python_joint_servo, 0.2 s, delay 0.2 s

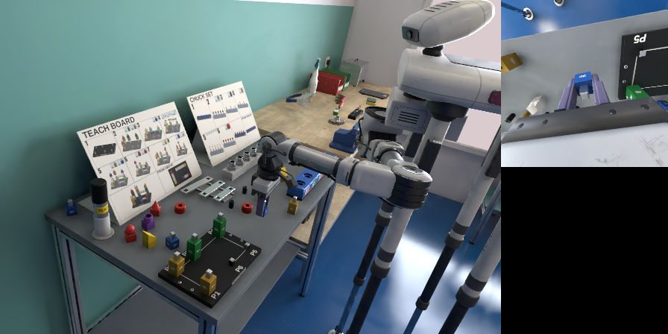R joints -108 96 89 125 85 87 -12, 520 283 961, 0 0 -100, 9 100 0, 27. Torso joints 678. Base. Camera 304 1162 1579, 26 -85 -47, -93 -35 12
arm.servo_j([-1.881, 1.681, 1.554, 2.174, 1.475, 1.520, -0.204])
arm.gripper.move(0.027)
torso.move(0.678)
base.move(0.000, 0.000, 0.000)

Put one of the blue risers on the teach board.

arm.servo_j([-1.903, 1.710, 1.469, 1.966, 1.406, 1.608, 0.059])
arm.gripper.move(0.000)
torso.move(0.676)
